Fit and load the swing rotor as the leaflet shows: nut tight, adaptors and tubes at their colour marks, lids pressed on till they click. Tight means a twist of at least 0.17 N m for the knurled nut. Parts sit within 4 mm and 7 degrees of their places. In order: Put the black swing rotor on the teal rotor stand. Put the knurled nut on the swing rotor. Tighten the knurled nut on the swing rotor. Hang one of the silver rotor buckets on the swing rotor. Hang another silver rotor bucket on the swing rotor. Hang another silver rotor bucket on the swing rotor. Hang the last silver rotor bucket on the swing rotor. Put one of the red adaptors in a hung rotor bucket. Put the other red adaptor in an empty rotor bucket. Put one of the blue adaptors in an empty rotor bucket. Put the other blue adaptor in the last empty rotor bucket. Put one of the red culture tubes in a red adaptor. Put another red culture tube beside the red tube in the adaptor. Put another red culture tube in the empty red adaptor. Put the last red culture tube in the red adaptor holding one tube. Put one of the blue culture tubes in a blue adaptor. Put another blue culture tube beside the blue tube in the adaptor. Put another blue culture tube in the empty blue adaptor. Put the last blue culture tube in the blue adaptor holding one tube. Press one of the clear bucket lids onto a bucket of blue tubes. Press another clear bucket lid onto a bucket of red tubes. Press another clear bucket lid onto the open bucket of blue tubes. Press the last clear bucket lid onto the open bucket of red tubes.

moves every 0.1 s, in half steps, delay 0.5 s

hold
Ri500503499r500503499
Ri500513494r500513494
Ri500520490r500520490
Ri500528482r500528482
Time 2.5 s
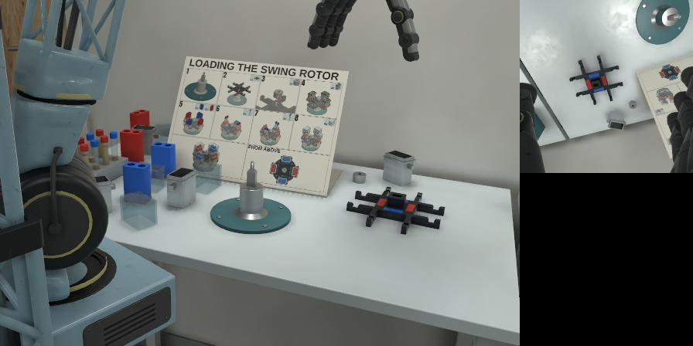C520 R550534512500600500425500566152t500408676i530590678m500590678r470590678e461458439

Ri500522485r500522485
Ri500515489r500515489
Ri500508494r500508494
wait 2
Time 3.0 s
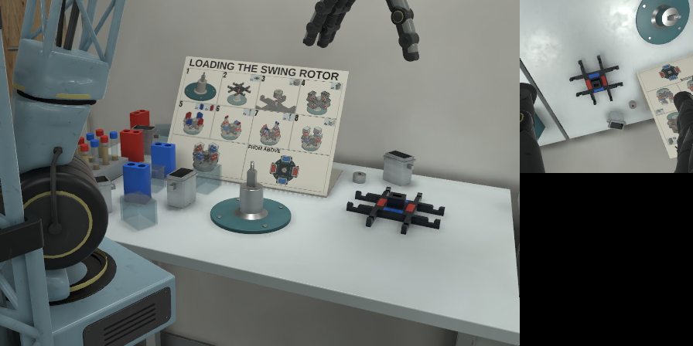C520 R550534512500600500425500566152t500408676i530609669m500590678r470609669e461458439

R501504501t500504500m500497500
R506510503500498500500t500507500m500493500
R511518506500496500500t500510500m500490500
R514528509500496500500t500511500m500489500
R521542514500494500500t500510499m500490499
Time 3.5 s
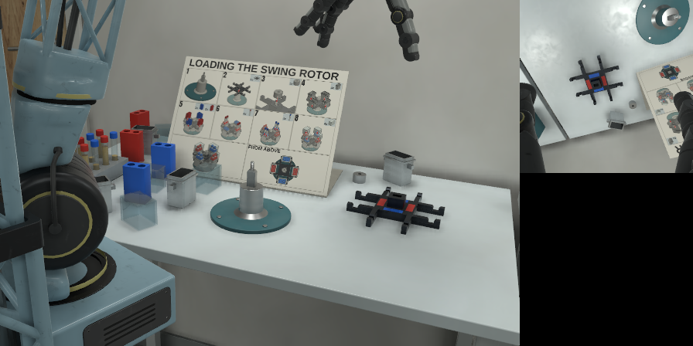C520 R550534512500600500425500566152t500407676i530624658m500590678r470624658e461457439

R527552518500492500500t500508499m500490499
R533562522500490500500t500507499m500489499
R534570526501490499500t500506500m500489500
R537576529501490499500t500507500m500489500
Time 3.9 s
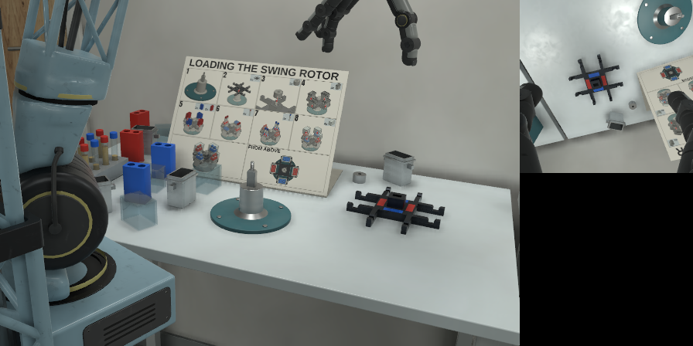C520 R552538514500600500424500565139t500417676i530624658m500580679r470624658e463458440

R538578530501488499500t500507500m500489500
R540582529501488499500t500508500m500488500
R540582529501488499500t500509500m500488500
R538578527501488499500t500509500m500488500
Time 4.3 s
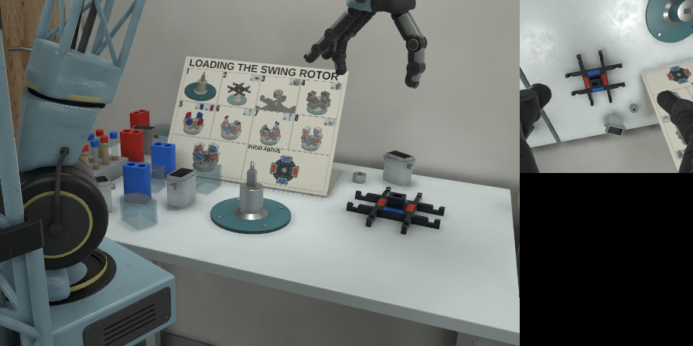C520 R558551518500600500420500559117t500426676i530624658m500566678r470624658e472461445

R538574527501488499500t500509500m500488500
R534568523501490499500t500509500m500488500
R530562521501490499500t500509500m500495500
R526554520500492497500t500509500m500495500
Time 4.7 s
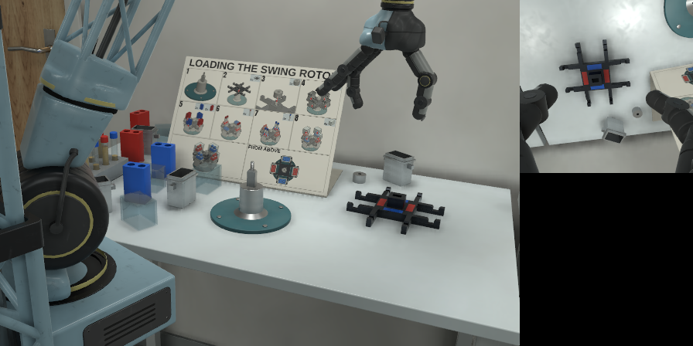C520 R567569525499600500415499552096t500434676i530624658m500553678r470624658e484467451

R522546515499492499500t500510500m500496500
R519536512501494499500t500511500
R517528509501496499500t500512500
R511520506t500502500i500501499m500496500r500501499
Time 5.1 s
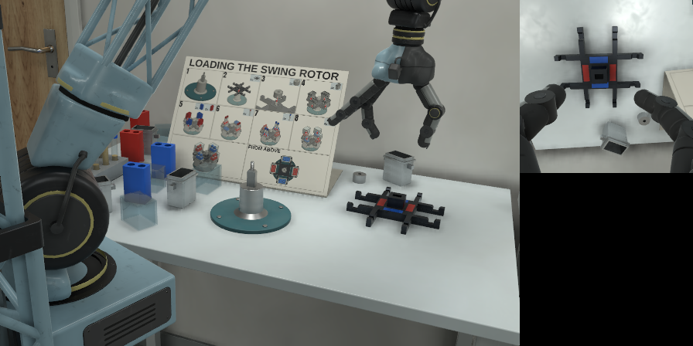C520 R574584530499600500411499545073t500444676i530624658m500540678r470624658e495474456

R507516507500498500500t500508499i500498501m500485497r500498501
R503508503t500502500i500501499m500501500r500501499
Rm500501500
R500500500t500502500m500508501
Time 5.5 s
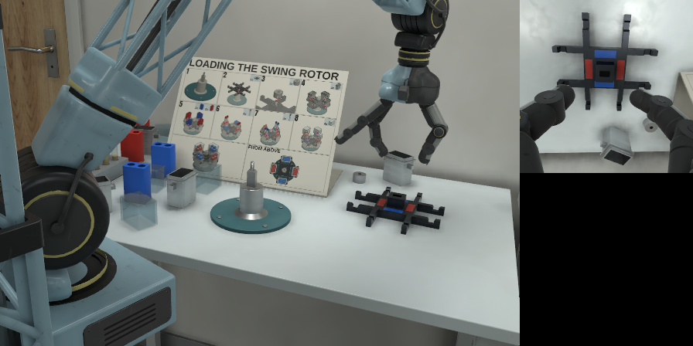C520 R579592533500600500409500541059t500455676i530624658m500537678r470624658e501479460

Ri500505496m500504501r500505496
hold
R500504500i500502498r500502498
R500510500
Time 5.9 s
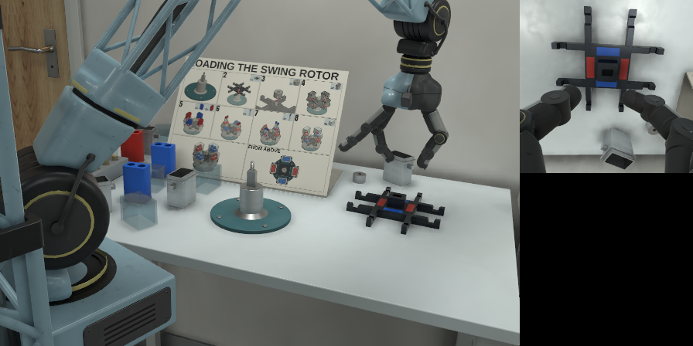C520 R580595534500600500408500540050t500459676i530621661m500532677r470621661e502480461

R500522500
R500532500
R500544500
R499552501
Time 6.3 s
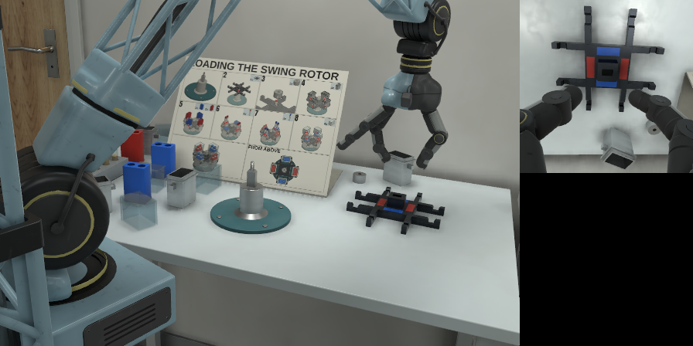C520 R580595534500600500408500540053t500460676i530625657m500536678r470625657e503480461

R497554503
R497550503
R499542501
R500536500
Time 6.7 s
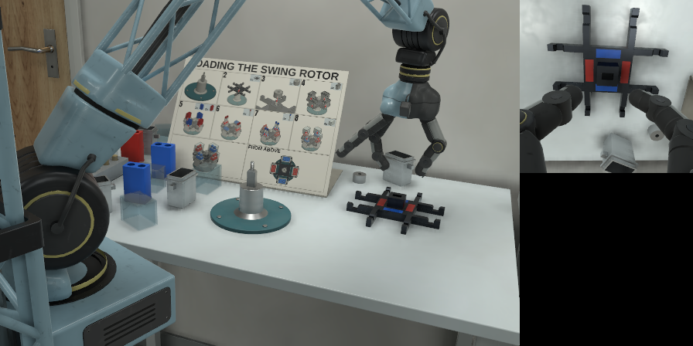C520 R580602534500600500408500540053t500461676i530625657m500536678r470625657e505482462

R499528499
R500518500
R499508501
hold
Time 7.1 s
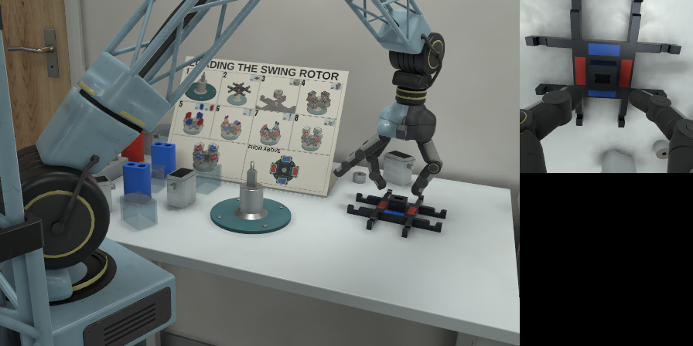C520 R579612534500600500408500540053t500461676i530625657m500536678r470625657e508486464

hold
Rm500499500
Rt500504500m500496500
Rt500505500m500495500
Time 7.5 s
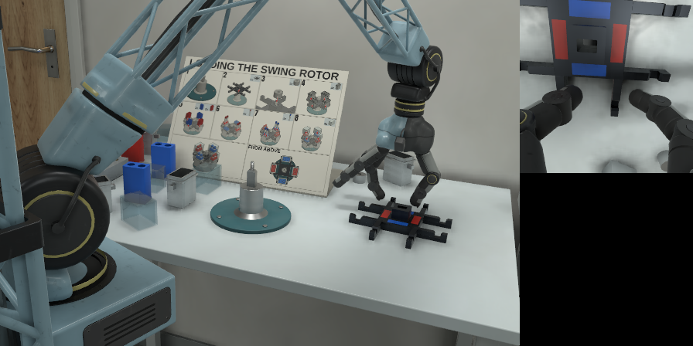C520 R579617534500600500408500540053t500461676i530625657m500536678r470625657e509487465

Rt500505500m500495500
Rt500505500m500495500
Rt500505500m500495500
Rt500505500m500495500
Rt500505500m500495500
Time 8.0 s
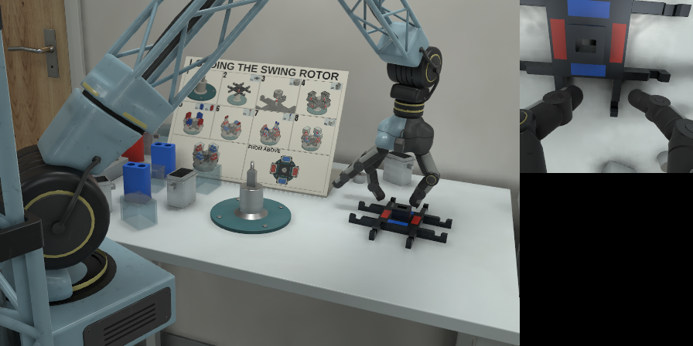C520 R579617534500600500408500540048t500463676i530625657m500534678r470625657e509487465

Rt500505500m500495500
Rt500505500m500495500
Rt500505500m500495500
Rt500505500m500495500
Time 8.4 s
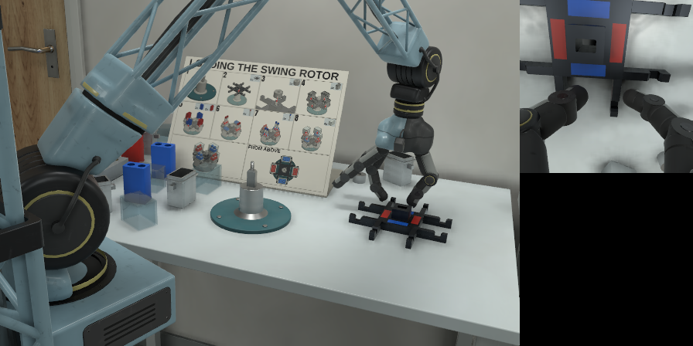C520 R579617534500600500408500540036t500468676i530625657m500528678r470625657e509487465

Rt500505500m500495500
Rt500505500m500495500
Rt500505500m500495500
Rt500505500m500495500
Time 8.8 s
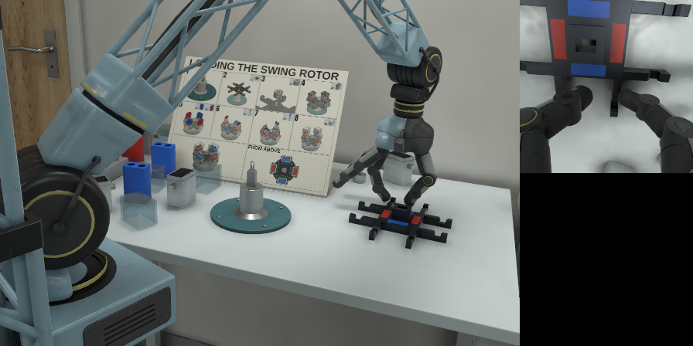C520 R579617534500600500408500540025t500474676i530625657m500522678r470625657e509487465

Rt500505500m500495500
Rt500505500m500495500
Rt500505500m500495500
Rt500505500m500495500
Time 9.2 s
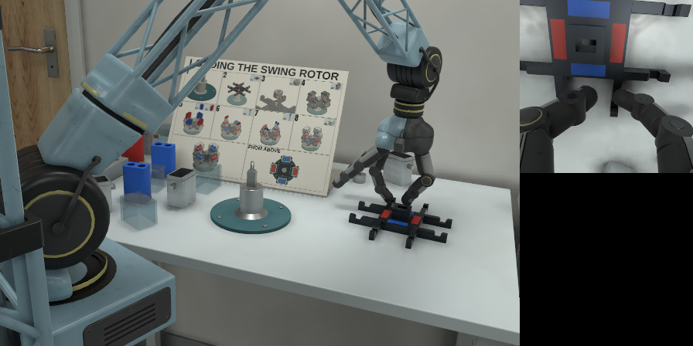C520 R579617534500600500408500540014t500479676i530625657m500517678r470625657e509487465

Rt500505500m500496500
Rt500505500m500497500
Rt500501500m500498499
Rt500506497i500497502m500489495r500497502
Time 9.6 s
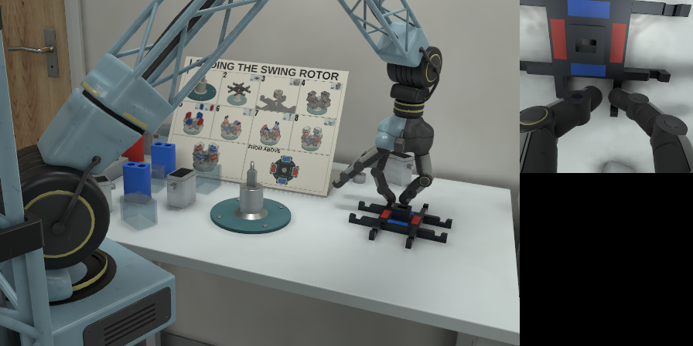C520 R579617534500600500408500540003t500484676i530625657m500511678r470625657e509487465

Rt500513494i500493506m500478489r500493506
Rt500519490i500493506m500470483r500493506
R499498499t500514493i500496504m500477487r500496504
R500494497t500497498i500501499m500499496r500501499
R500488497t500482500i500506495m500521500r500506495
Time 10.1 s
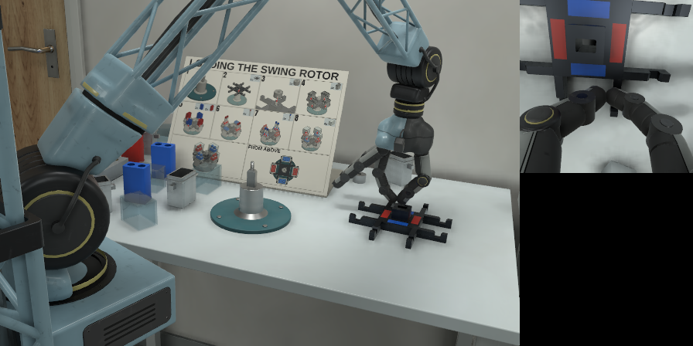C520 R579617534500600500408500540000t500488676i530624658m500508678r470624658e509487465

R500482497t500475501m500524501
R500478497500498500500i500505496m500526502r500505496
R502474496i500504497m500515501r500504497
R501472489500500500500t500493500
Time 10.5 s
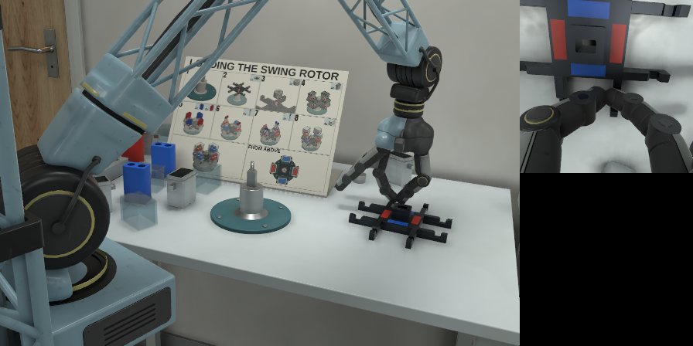C520 R579616534500600500408500540000t500489675i530619662m500507677r470619662e509487465

R500472482
R497478473
R499488469
R499494466500502500500
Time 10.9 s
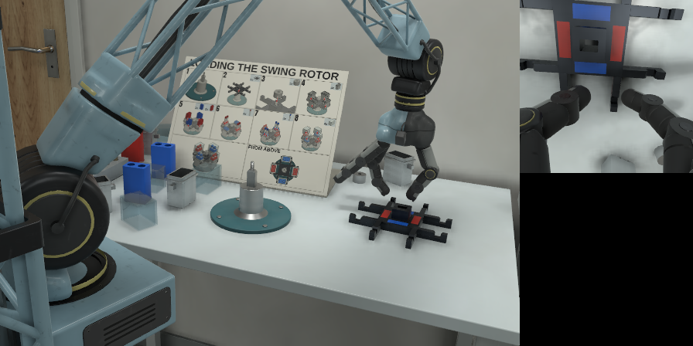C520 R579612534500600500408500539042t500466676i530623658m500532678r470623658e508485463

R499498463
R499504463
R499514469
R500520479
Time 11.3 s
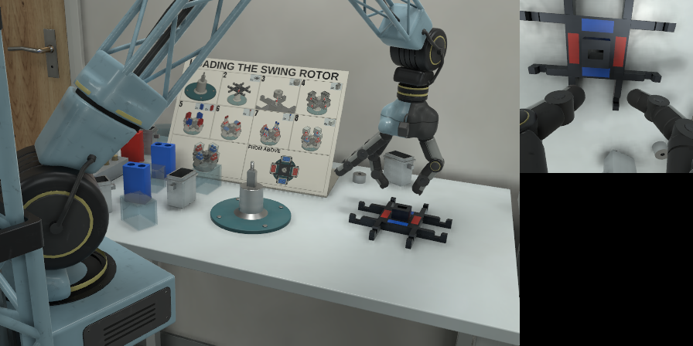C520 R579607528500600500408500540048t500463676i530624658m500534678r470624658e505482459

R501524486
R499526493
R499526499
R500522500
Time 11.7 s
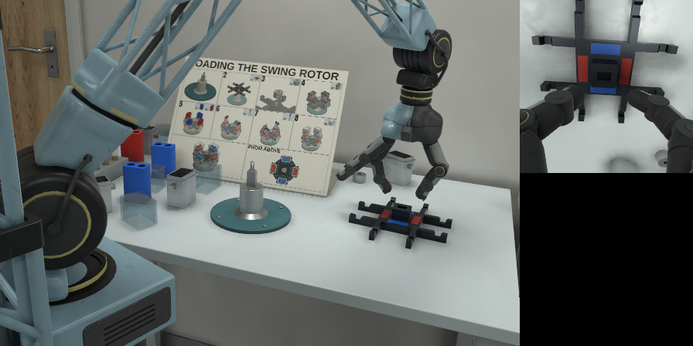C520 R579608521500600500408500540048t500463676i530624658m500534678r470624658e504479456

R501518501
R500512500
R500508500
R500506500
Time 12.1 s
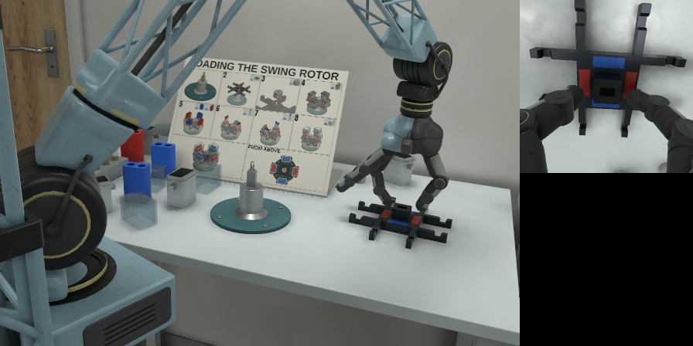C520 R579614519500600500408500540048t500463676i530624658m500534678r470624658e506481456

hold
hold
R499498499
Rt500504500m500496500
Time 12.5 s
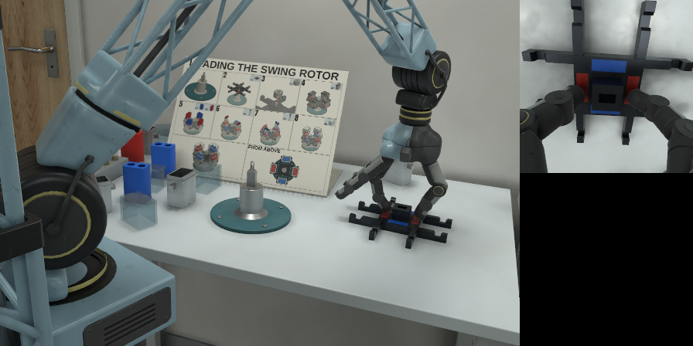C520 R579617519500600500408500540048t500463676i530624658m500534678r470624658e507482457

Rt500505500m500495500
Rm500495500
Rt500505500m500495500
Rt500505500m500495500
Rt500505500m500495500
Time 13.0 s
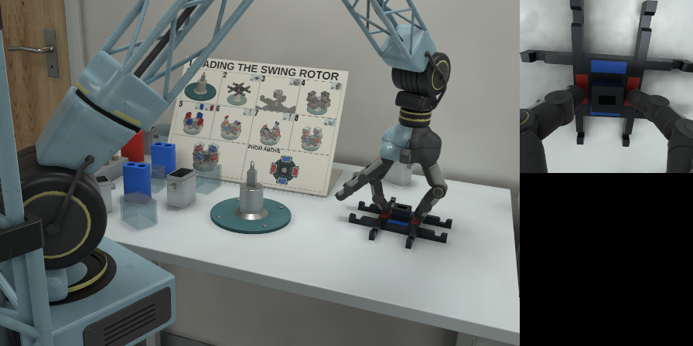C520 R579617519500600500408500540047t500463676i530624658m500534678r470624658e507482457

Rt500505500m500495500
Rt500505500m500501500
Rt500501500m500497499
Rt500503499i500498502m500493498r500498502
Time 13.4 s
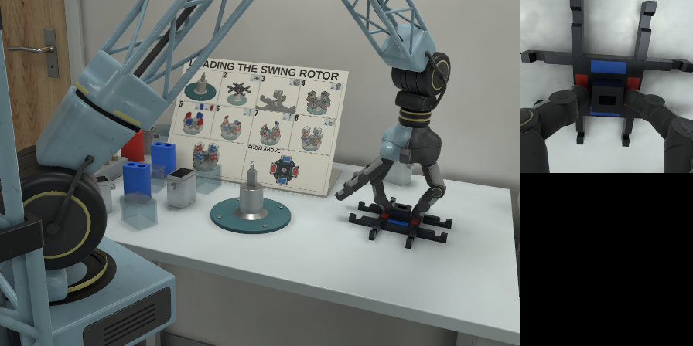C520 R579617519500600500408500540035t500469676i530624658m500528678r470624658e507482457

Ri500495504m500492498r500495504
Rt500503499i500493506m500492498r500493506
Ri500494505r500494505
Ri500494505r500494505
Ri500496503r500496503
Rt500506498i500497502m500489497r500497502
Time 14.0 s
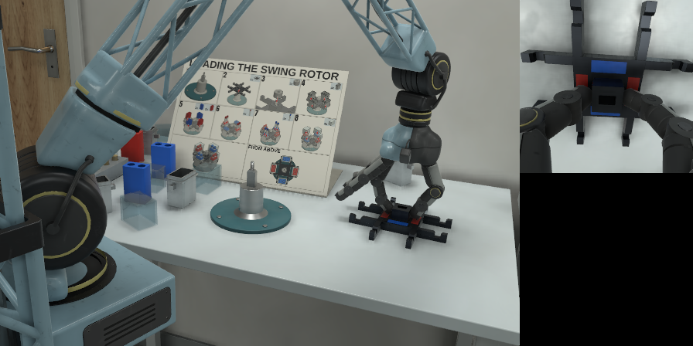C520 R579617519500600500408500540030t500473676i530622660m500526678r470622660e507482457

Rt500507498i500496503m500487496r500496503
Rt500508498i500497502r500497502
Ri500498501r500498501
hold
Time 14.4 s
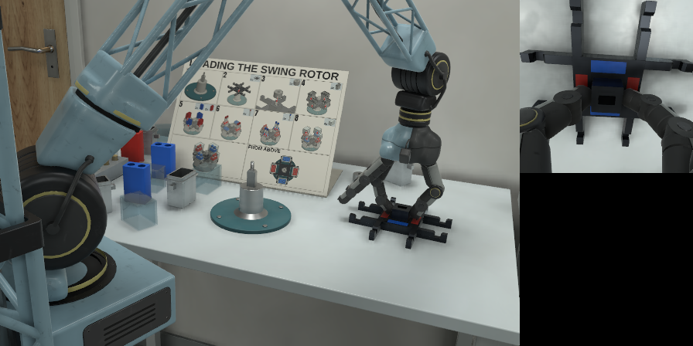C520 R579617519500600500408500540030t500472676i530615666m500526678r470615666e507482457

Ri500497501r500497501
Ri500495503m500487496r500495503
Ri500494504r500494504
Ri500493504r500493504
R500498500i500496502r500496502
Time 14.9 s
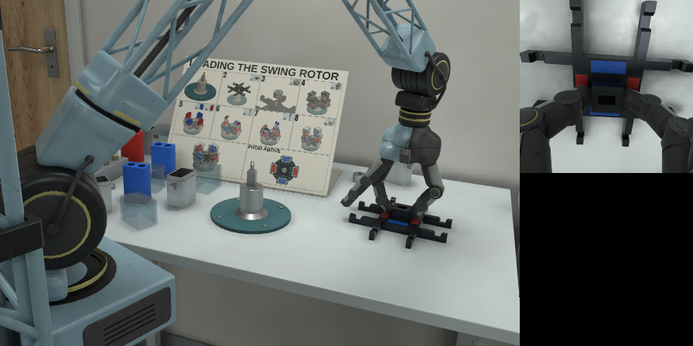C520 R579617519500600500408500540029t500473676i530608670m500526678r470609670e507482457

R500496500i500499500r500499500
R500490500i500499500r500499500
R500484500i500498501r500498501
R500480500i500496502r500496502
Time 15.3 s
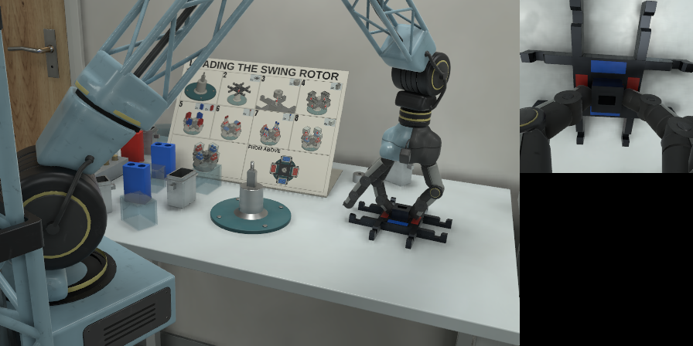C520 R579617519500600500408500540029t500473676i530603673m500526678r470603673e507482457

R500478500
R501476501
R500478500
R499484501
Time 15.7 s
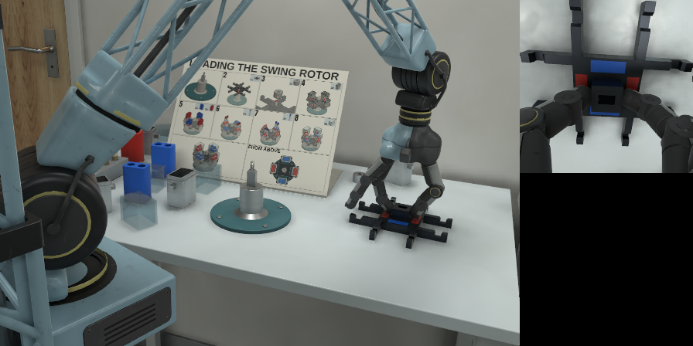C520 R579616519500600500408500540029t500473676i530600674m500525678r470600674e506482456

R499488501
hold
hold
hold
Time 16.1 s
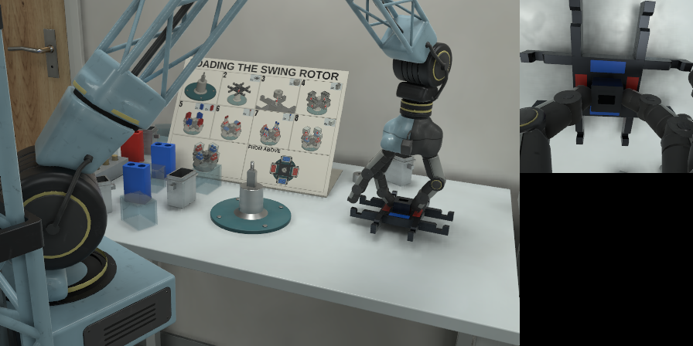C520 R579612519500600500408500540029t500473676i530597676m500525678r470597676e505480456

R499492499t500509497i500499500m500486496r500499500
R497488500m500485495
R496482498t500510496i500499500m500484495r500499500
R494480500i500499500r500499500
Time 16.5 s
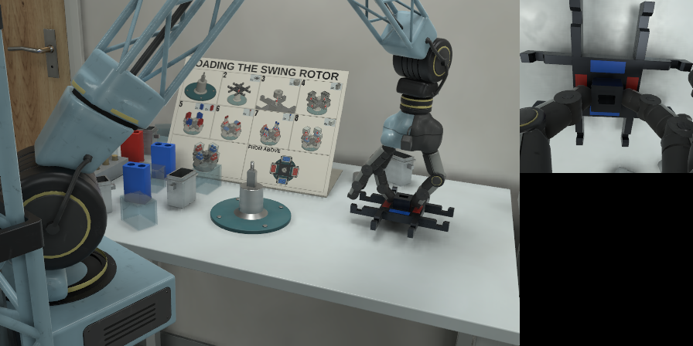C520 R579611519500600500408500540029t500473676i530597676m500525678r470597676e504480455

R492474500
R489468499t500510497
R486462499
R486458499
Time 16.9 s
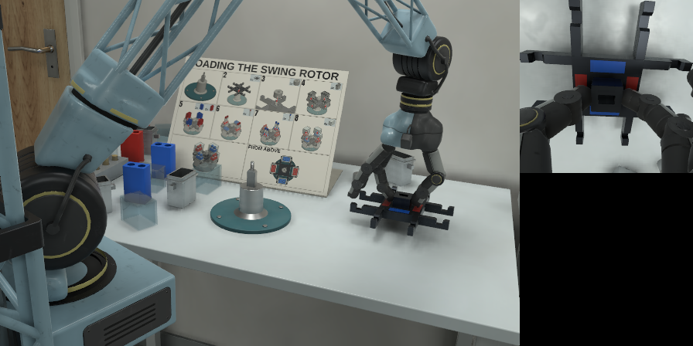C520 R578609519500600500408500540029t500473676i530596676m500525678r470596676e504479455

R486454499
R486452499
R480448499
R473446500
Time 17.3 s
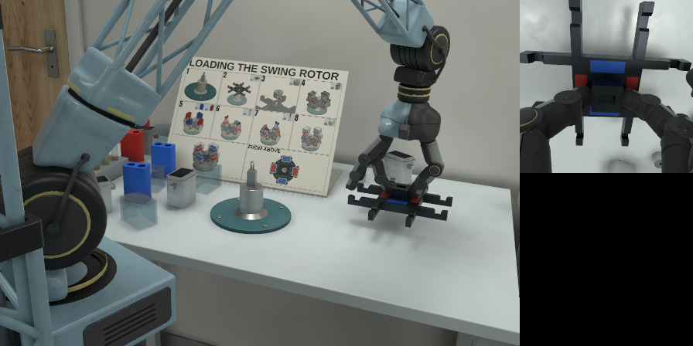C520 R576604519500600500408500540029t500473676i530595676m500525678r470595676e500476454

R467446500
R463450501
R456460502
R452468503499498501500
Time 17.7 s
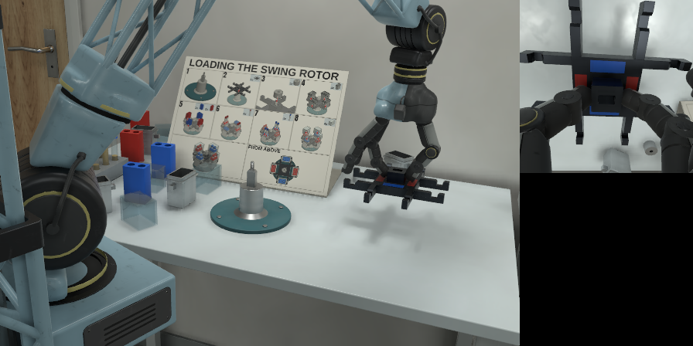C520 R573594519500600500408500540029t500473676i530595676m500525678r470595676e494472451

R447476504
R445484504
R442490504500498500500
R440494505
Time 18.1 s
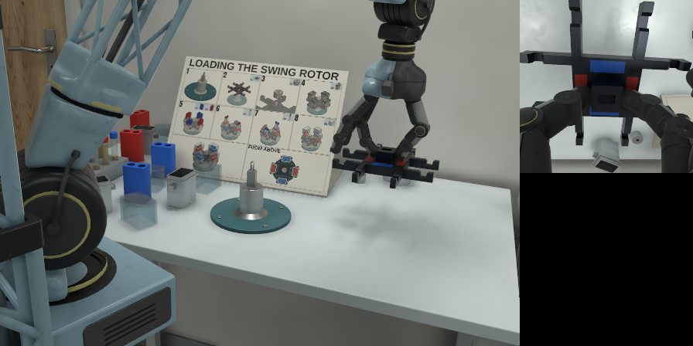C520 R565584519500600500408500540029t500473676i530595676m500525678r470595676e486467449

R442498504501498501500
R443498503
R442496501499498501500
R440496503
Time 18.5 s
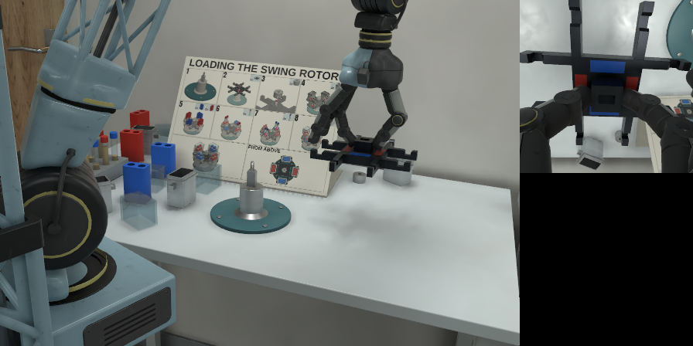C520 R553581520500600500408500539029t500473676i530595676m500525678r470595676e477464447

R440498503500496500500
R442498504
R442498504
R445498504
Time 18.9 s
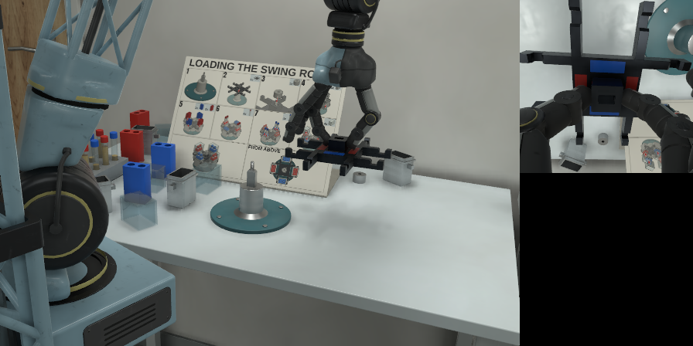C520 R540581521500600500407500538029t500473676i530595676m500525678r470595676e470461445

R445496504501498501500
R447494504
R450496502499498501500
R453498502
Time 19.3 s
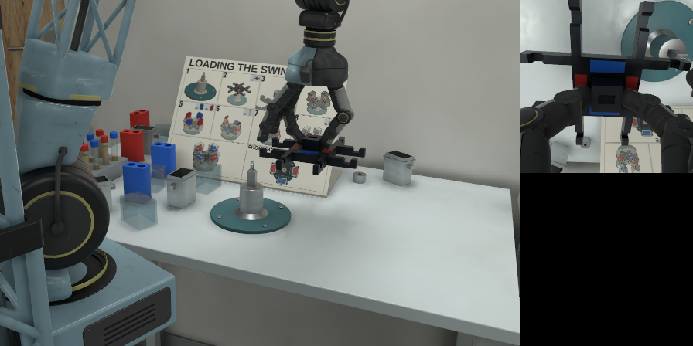C520 R527582522501600500407500536029t500473676i530595676m500525678r470595676e462458443

R457498503
R460496504
R467498503
R469502501
